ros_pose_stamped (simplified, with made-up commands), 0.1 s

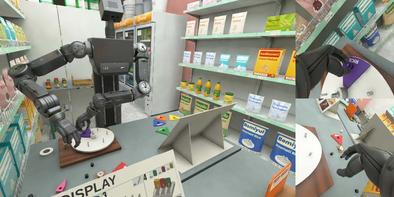R 441 -321 122, 0 0 -100, 82 57 0, 38, tips 13 14 104, 20 64 105, 6 65 105, -9 34 55, -18 33 50. L 248 -248 73, -1 -2 -100, 20 98 -2, 17, tips 12 -23 104, 20 -53 106, 5 -52 105, -8 -36 48, -18 -35 44. Base. Camera 1103 -332 540, -81 49 -32, 51 86 3
right_pose: {position: {x: 0.4408, y: -0.3205, z: 0.1219}, orientation: {x: -0.462, y: -0.887, z: -0.001, w: 0.001}}
right_gripper: {position: 0.0379}
right_thumb: {thumb_x: 0.0126, thumb_y: 0.0141, thumb_z: 0.1042}
right_index: {index_x: 0.0204, index_y: 0.0643, index_z: 0.1052}
right_middle: {middle_x: 0.0057, middle_y: 0.0649, middle_z: 0.1051}
right_ring: {ring_x: -0.0085, ring_y: 0.0339, ring_z: 0.0553}
right_little: {little_x: -0.0175, little_y: 0.0330, little_z: 0.0500}
left_pose: {position: {x: 0.2480, y: -0.2476, z: 0.0728}, orientation: {x: -0.100, y: -0.995, z: 0.009, w: 0.006}}
left_gripper: {position: 0.0171}
left_thumb: {thumb_x: 0.0122, thumb_y: -0.0229, thumb_z: 0.1044}
left_index: {index_x: 0.0204, index_y: -0.0533, index_z: 0.1056}
left_middle: {middle_x: 0.0055, middle_y: -0.0519, middle_z: 0.1053}
left_ring: {ring_x: -0.0081, ring_y: -0.0357, ring_z: 0.0485}
left_little: {little_x: -0.0182, little_y: -0.0349, little_z: 0.0440}
base: {forward: 0.0000, left: 0.0000, turn_left: 0.000}

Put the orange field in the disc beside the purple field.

right_pose: {position: {x: 0.4408, y: -0.3206, z: 0.1219}, orientation: {x: -0.462, y: -0.887, z: 0.000, w: 0.000}}
right_gripper: {position: 0.0380}
right_thumb: {thumb_x: 0.0125, thumb_y: 0.0140, thumb_z: 0.1042}
right_index: {index_x: 0.0204, index_y: 0.0637, index_z: 0.1052}
right_middle: {middle_x: 0.0057, middle_y: 0.0641, middle_z: 0.1051}
right_ring: {ring_x: -0.0086, ring_y: 0.0340, ring_z: 0.0544}
right_little: {little_x: -0.0172, little_y: 0.0331, little_z: 0.0502}
left_pose: {position: {x: 0.2481, y: -0.2476, z: 0.0779}, orientation: {x: -0.100, y: -0.995, z: 0.008, w: 0.006}}
left_gripper: {position: 0.0279}
left_thumb: {thumb_x: 0.0122, thumb_y: -0.0196, thumb_z: 0.1043}
left_index: {index_x: 0.0204, index_y: -0.0598, index_z: 0.1055}
left_middle: {middle_x: 0.0054, middle_y: -0.0593, middle_z: 0.1052}
left_ring: {ring_x: -0.0081, ring_y: -0.0347, ring_z: 0.0524}
left_little: {little_x: -0.0182, little_y: -0.0339, little_z: 0.0471}
base: {forward: -0.0001, left: 0.0000, turn_left: 0.000}
